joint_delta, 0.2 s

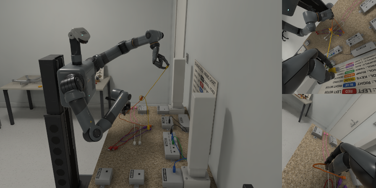R joints 19 17 -46 119 -149 77 173, 329 128 110, 5 2 -100, 37 93 4, 0, tips 16 41 123, 24 49 125, 6 45 64, -14 43 56. L joints 103 60 -72 78 -68 79 50, 620 64 485, 81 -19 -55, 58 35 73, 4, tips 19 -32 124, 25 -59 125, 6 -45 63, -14 -43 56. Torso joints 647. Base. Camera 497 -1399 808, -3 94 -34, 100 3 0

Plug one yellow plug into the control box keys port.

Rt503515494i498484493m500500500r500500500 L504496501496502501508496t503491498i499510496m500500500r500500500
